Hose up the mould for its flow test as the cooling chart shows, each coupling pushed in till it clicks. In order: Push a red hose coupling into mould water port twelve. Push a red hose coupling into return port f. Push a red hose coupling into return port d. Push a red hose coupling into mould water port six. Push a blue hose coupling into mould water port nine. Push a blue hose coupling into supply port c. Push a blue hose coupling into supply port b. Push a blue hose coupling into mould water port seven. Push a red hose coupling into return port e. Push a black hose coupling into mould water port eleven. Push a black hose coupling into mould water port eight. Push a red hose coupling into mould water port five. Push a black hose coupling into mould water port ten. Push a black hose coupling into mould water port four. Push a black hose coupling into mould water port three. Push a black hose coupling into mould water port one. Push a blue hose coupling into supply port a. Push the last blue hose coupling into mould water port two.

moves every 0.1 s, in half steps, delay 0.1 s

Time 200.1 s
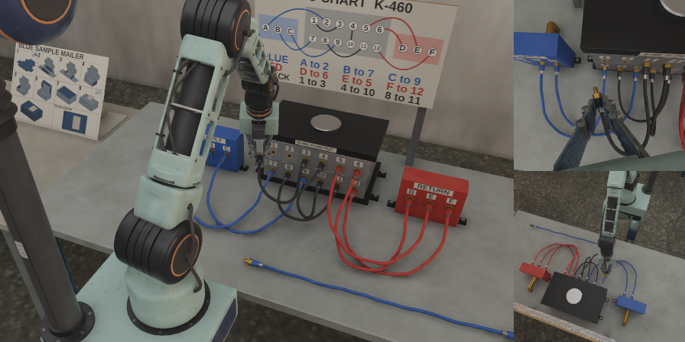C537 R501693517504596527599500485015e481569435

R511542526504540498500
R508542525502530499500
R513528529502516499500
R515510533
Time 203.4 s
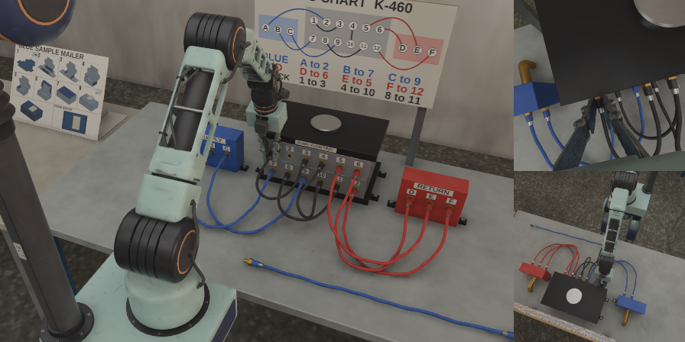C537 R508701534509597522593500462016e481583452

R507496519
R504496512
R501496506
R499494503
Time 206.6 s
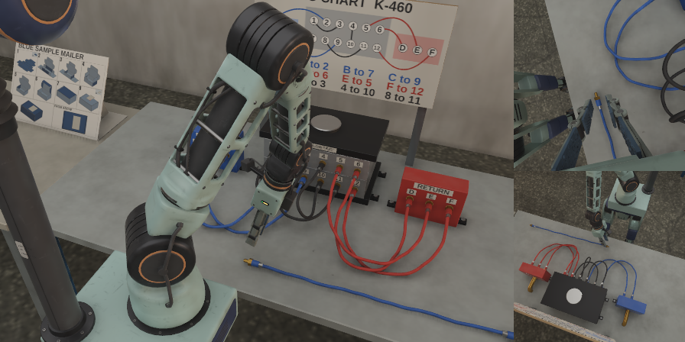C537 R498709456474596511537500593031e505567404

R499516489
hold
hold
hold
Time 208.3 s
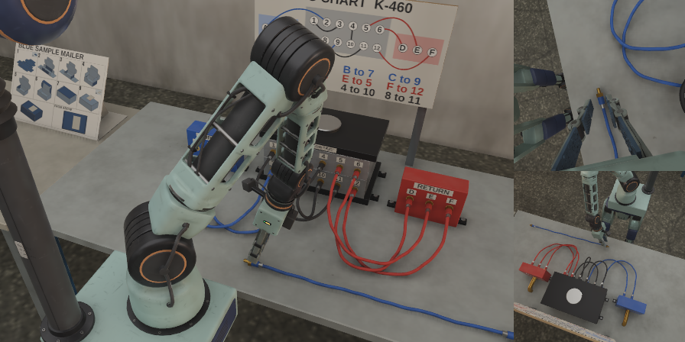C537 R500721454473596510536500593031e515575410

R501534502
R498518501
hold
hold
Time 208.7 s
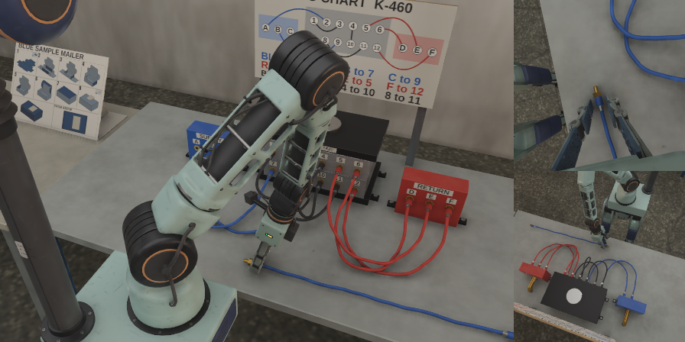C537 R500727454473596510536500593031e518578413

hold
R500502500500500500490
R500502500500500500490
R500502500500500500490
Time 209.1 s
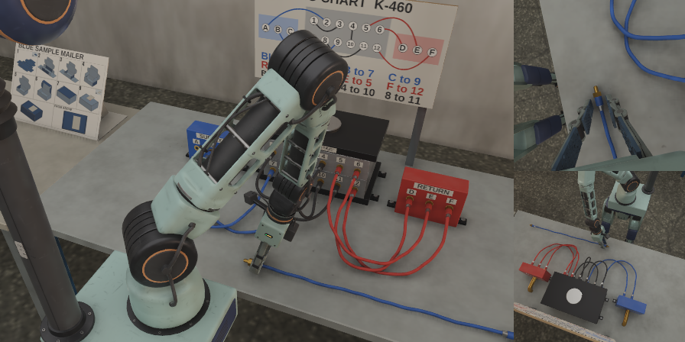C537 R500727454474596510536500593025e518578413

R500500500500500500479
hold
hold
hold
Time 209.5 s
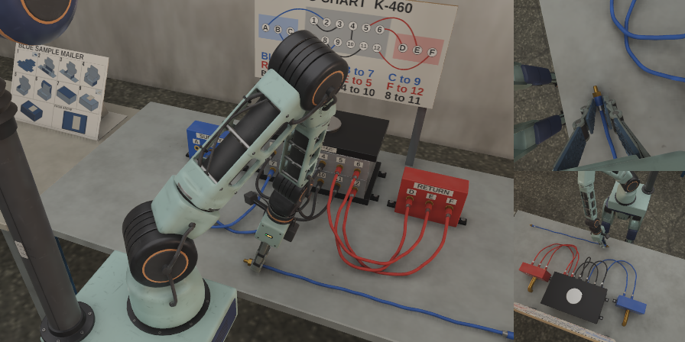C537 R500727454474596510536500593018e518578413

hold
R499474498
R498444496
R499414498
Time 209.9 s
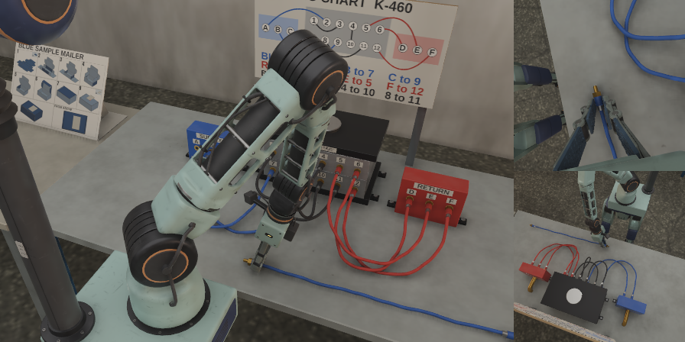C537 R500723454474596510536500593018e514574409

R499400507500502500500
R488402529499512503500
R471422553499524503500
R450454577499536503500
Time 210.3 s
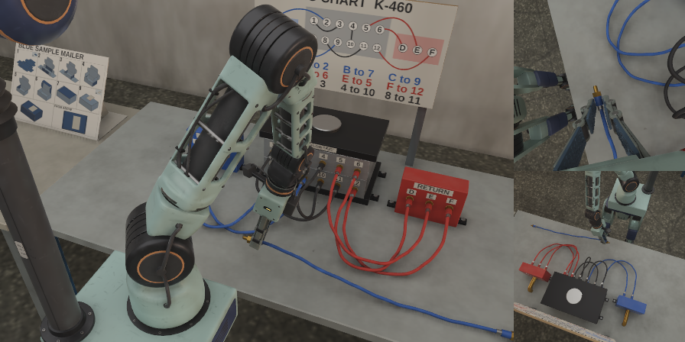C537 R498703457475596512543500591018e499562402

R433484593501542502500
R428494600500546500500
R430494601502548499500
R434494599502548499500
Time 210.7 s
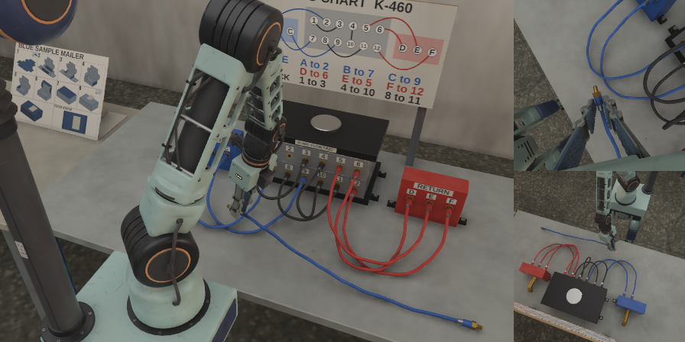C537 R484699477480596518569501573018e490562414

R434494599503550501500
R432496604503550501500
R434498608500548500500
R434498604500546500500
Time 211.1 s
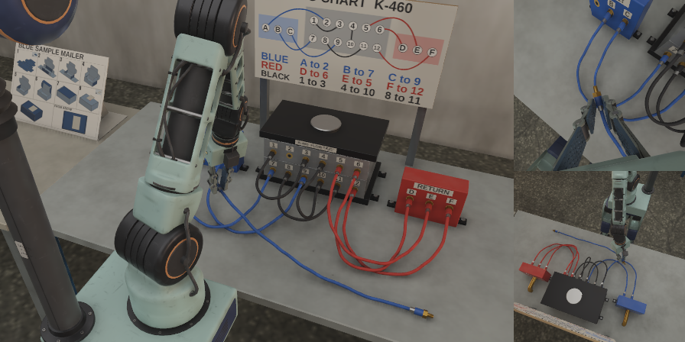C537 R470698500488596525590500543018e477564429

R432498600502548499500
R432496600502550499500
R435492601502548499500
R435494601502548499500
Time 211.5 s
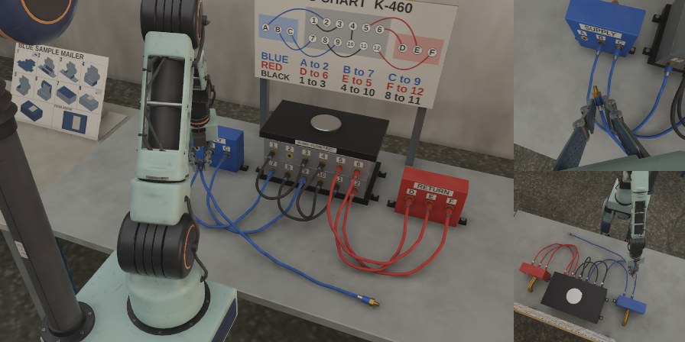C537 R455698522497596527600501508018e459570442

R435502596502548499500
R449536580502546499500
R471568558502540499500
R491578539502530499500
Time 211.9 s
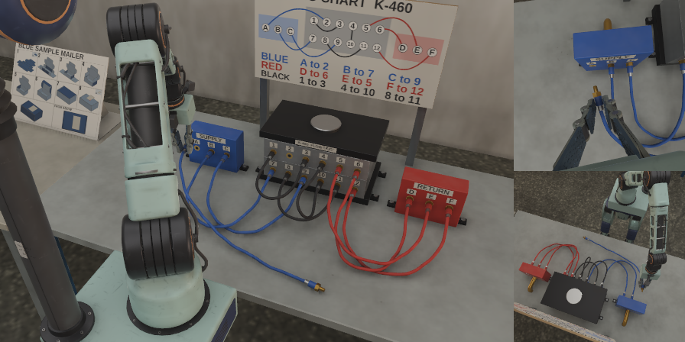C537 R443702541507596526597499474018e442585455

R503566528503518501500
R513540529
R516514532
R511502521
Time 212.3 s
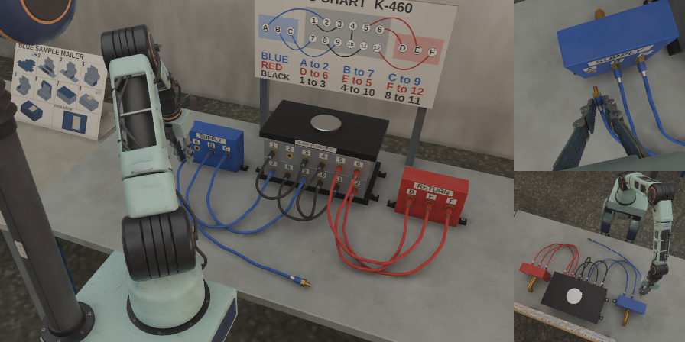C537 R444713548510596526593500463018e441594461

hold
hold
hold
R505500509498502501500
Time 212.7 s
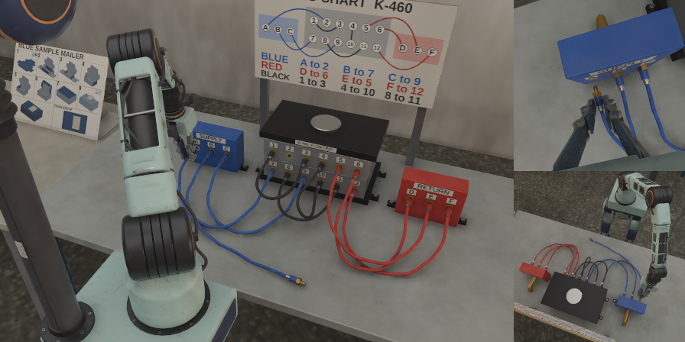C537 R445714550510596526593500463018e442594462

R507500519496502502500
R509500522
R511500521
R506500512
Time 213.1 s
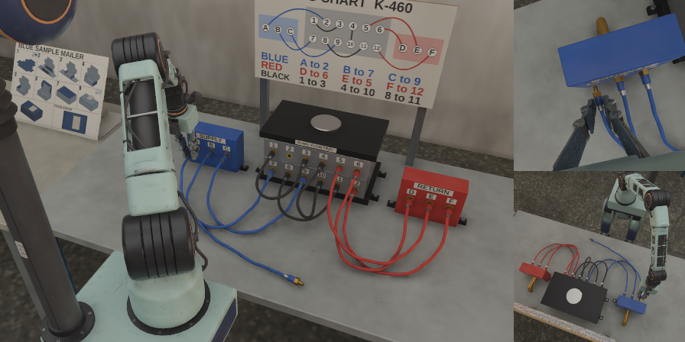C537 R446714554510597524593500463018e444598464

hold
hold
R507500514
R513500525
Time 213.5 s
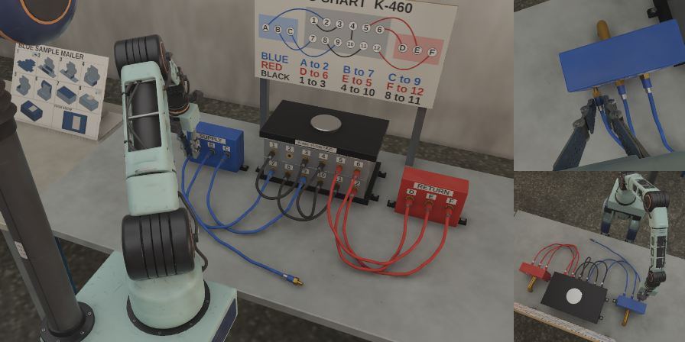C537 R447714554509597524593500463018e444599465

R516500532
R517500534
R514498531
R512500523
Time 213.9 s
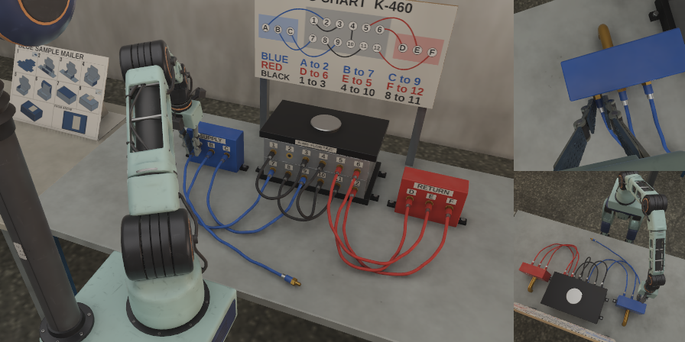C537 R448713558508597522593501463016e446603467

R507500514
R505500506
R503500501
R502500495
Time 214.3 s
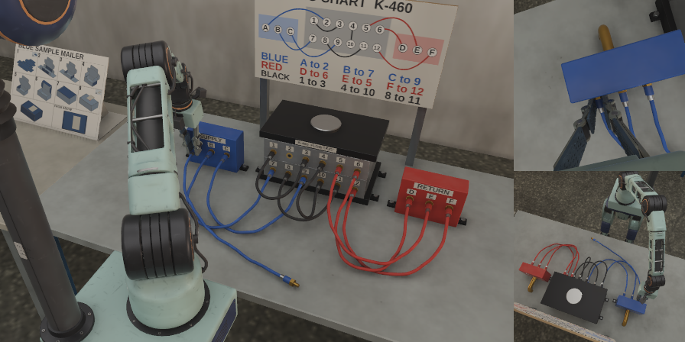C537 R448713558509597523593501463016e445601466

R502500495
hold
hold
R502500495499500498515
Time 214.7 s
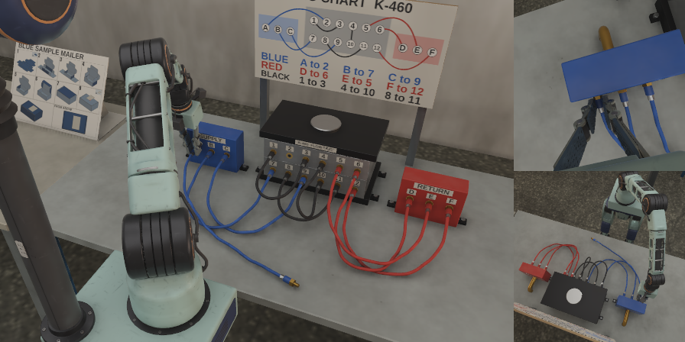C537 R448713558509597524593501463016e445600466

hold
hold
hold
hold
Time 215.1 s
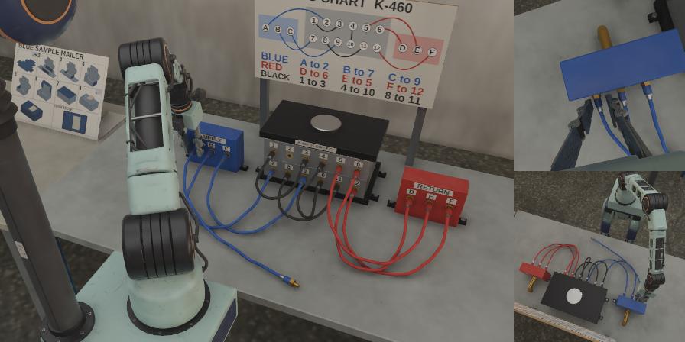C537 R448713557509597524593500463031e445600466

hold
R498488496
R495464491
R495434487500502500500
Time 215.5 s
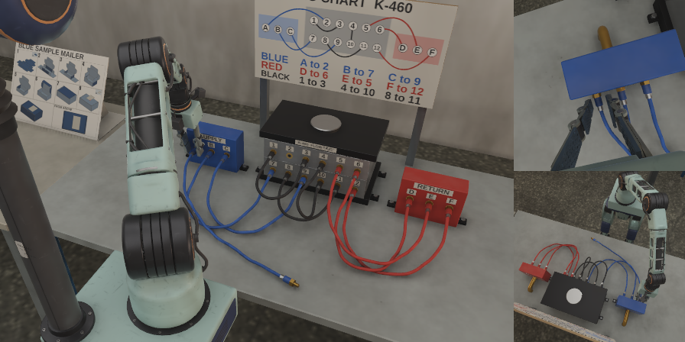C537 R448710556510597524593500463031e444598464

R497408481
R511412465500510500500
R535436437500524500500
R554468416499538498500
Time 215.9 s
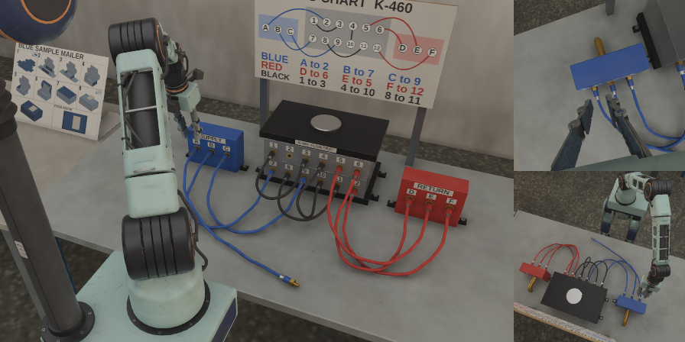C537 R450693548512596524589501455031e445584454

R566486410499544498500
R571496407497546499500
R576498407498546501500
R576498407500548500500
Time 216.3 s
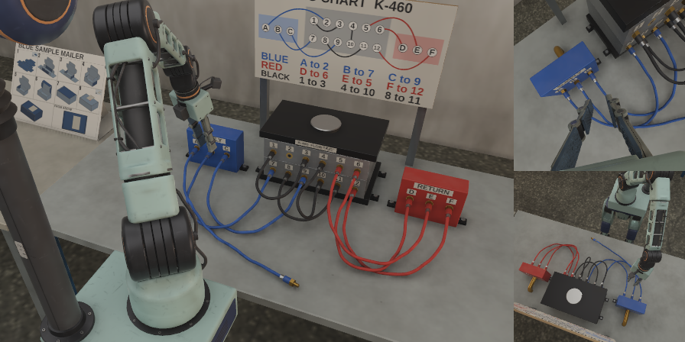C537 R465691528519596519569501428031e445573443

R575496405499548498500
R575500405497548499500
R573504406497546499500
R575506405497548499500
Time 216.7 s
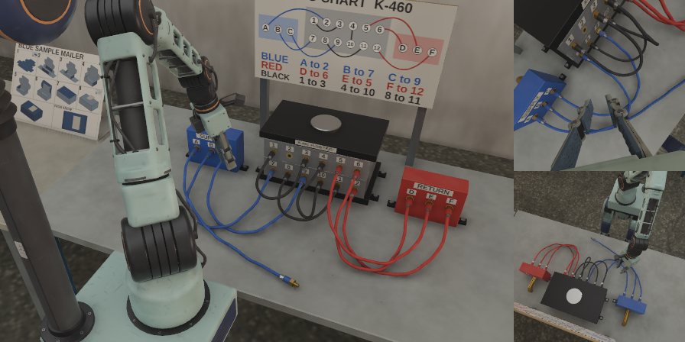C537 R481691508524596512540501408031e446567435

R575504405497548499500
R574502408497546499500
R575504405499546498500
R573504406499546498500
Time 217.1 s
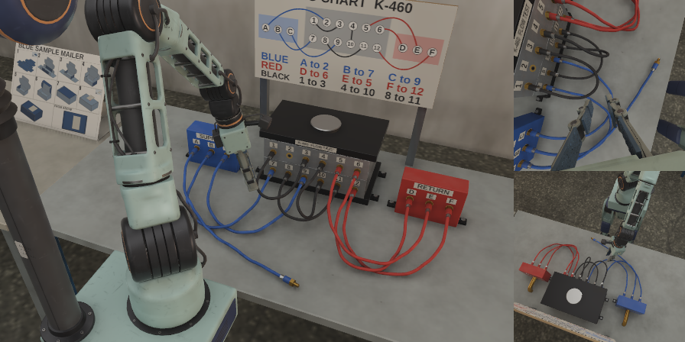C537 R498692487527596502506501400031e449563430

R577504404497548499500
R578504406497548499500
R574502408497546499500
R568510413499544498500
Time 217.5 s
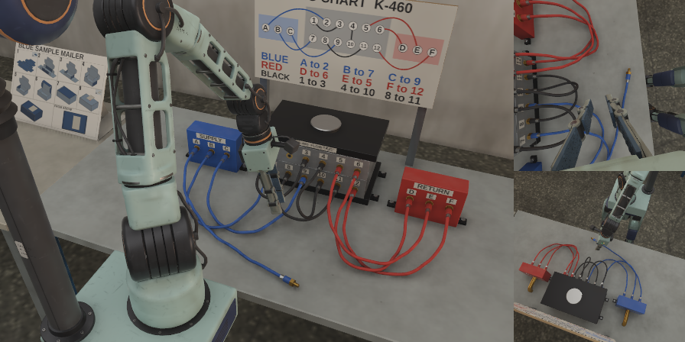C537 R514692467526596492471500404031e454562427

R562528419499540498500
R549538434497534499500
R535532450497524499500
R521518471499514498500
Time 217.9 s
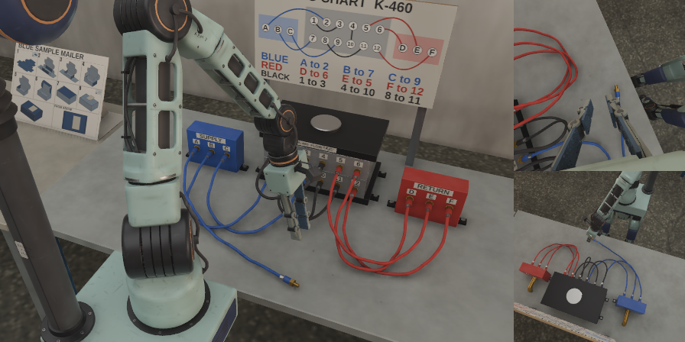C537 R525699452523596485448499415031e460564433

R507508487
hold
hold
hold
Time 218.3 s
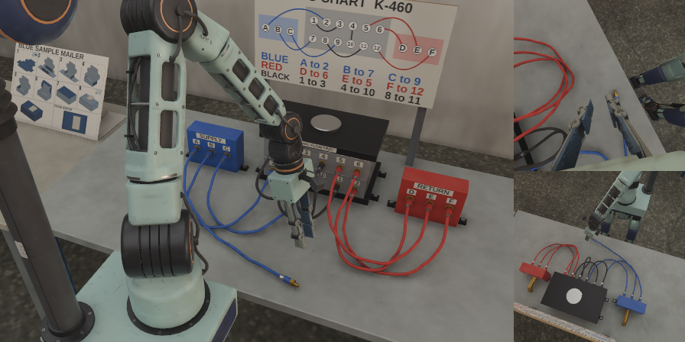C537 R526700451523596485445500416031e461565434

R489518492500502500500
R475542481500504500500
R459566472499504498500
R452580468499504498500
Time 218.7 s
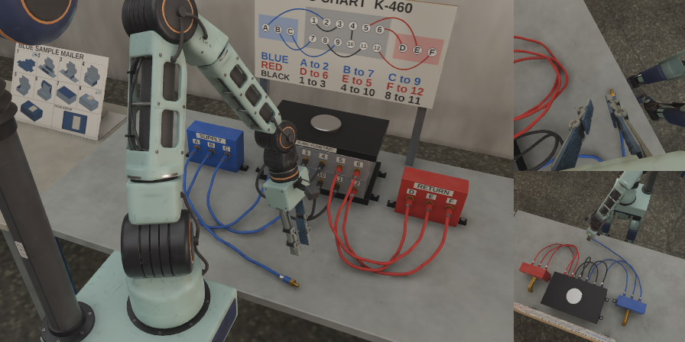C537 R521708447523596484444500417031e460568438

R465584475500504500500
R482576487
R494558496
R497540499
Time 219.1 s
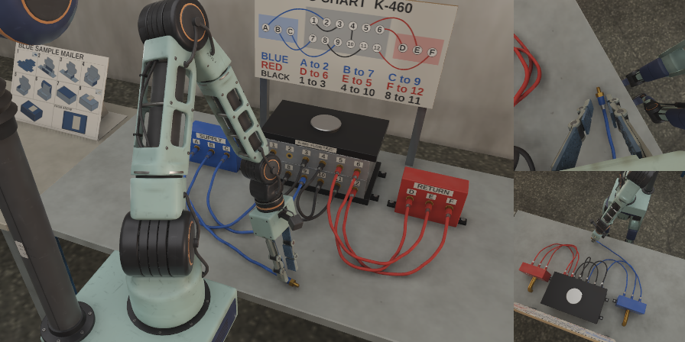C537 R516724444523596483442499418031e465577449

R500520500
hold
hold
hold
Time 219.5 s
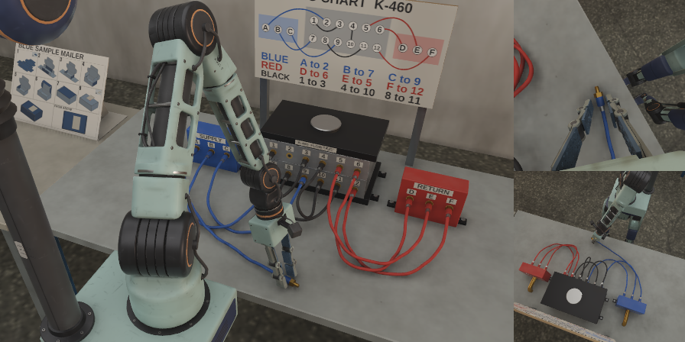C537 R516727444523596484442500418031e467578450

hold
R500502500500500500490
R500502500500500500490
R500502500500500500490
R500500500500500500478
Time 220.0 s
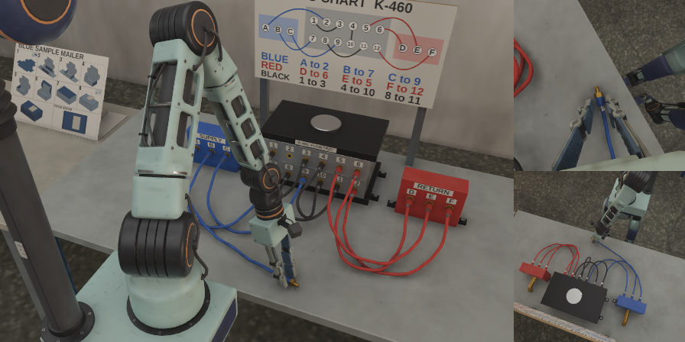C537 R516727444523596484442500418020e467578450

R500500500
hold
hold
hold
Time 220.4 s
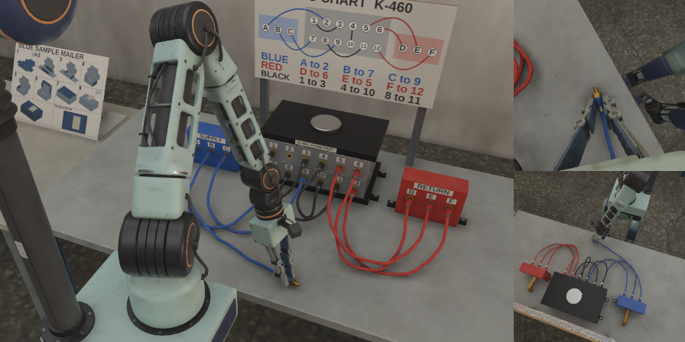C537 R516727444523596484442500418015e467578450

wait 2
R499476498
R497446499
R497416499
R497400504499498498500
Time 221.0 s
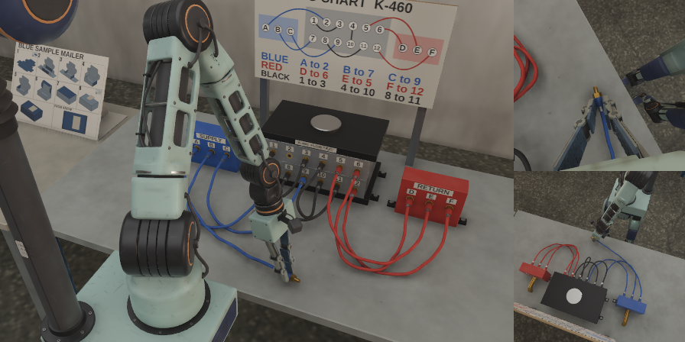C537 R515719444523596484442500418015e461571442

R497400520497488499500
R497420538497476499500
R499448559497460499500
R499474572497450499500
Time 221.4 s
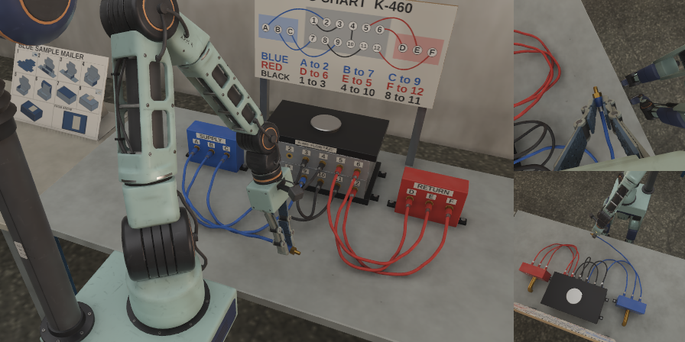C537 R515700449525596487454500411015e453562428

R499486581500446500500
R499488581501446502500
R499486581501446502500
R498488580503446501500
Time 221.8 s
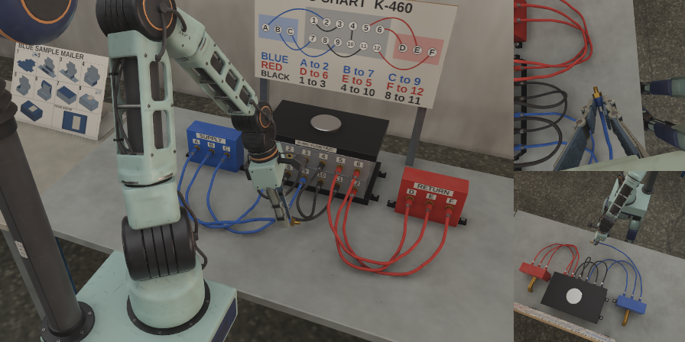C537 R514696466528596497492499400015e455562429

R497488578503446501500
R498488575500446500500
R498490575500446500500
R497492578503446501500
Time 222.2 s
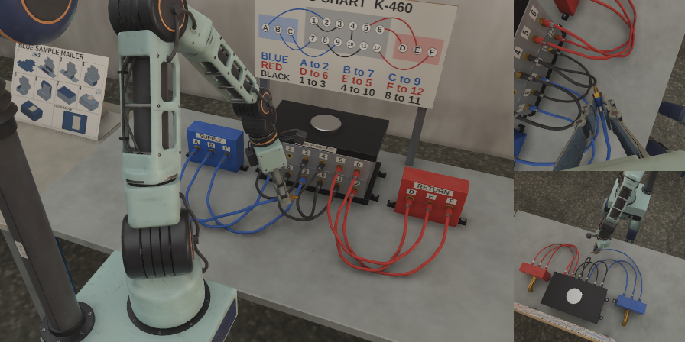C537 R514694483527596508533499406015e460563430

R497492578503448501500
R498490580501446502500
R496490581501446502500
R496492576501446502500
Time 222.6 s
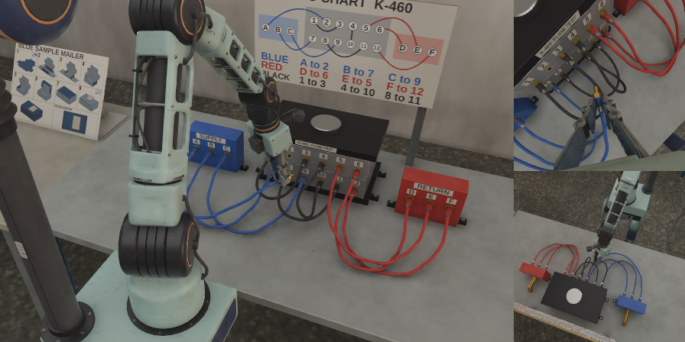C537 R513692501521596518568499426015e468565433

R498508566502448499500
R501528555503454501500
R506542542501466502500
R509546531500476500500
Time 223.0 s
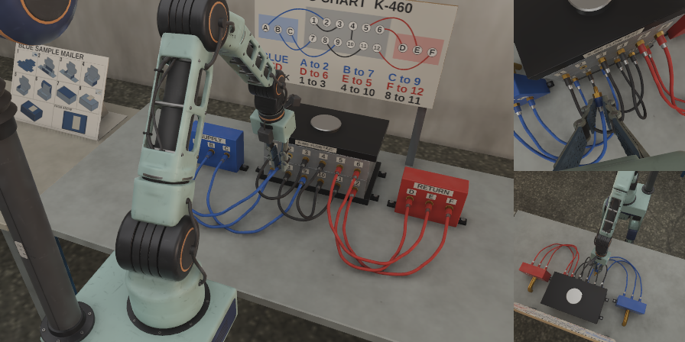C537 R514695514512596524589500455015e478571439

R510532533502486499500
R511512535
R509500522
hold
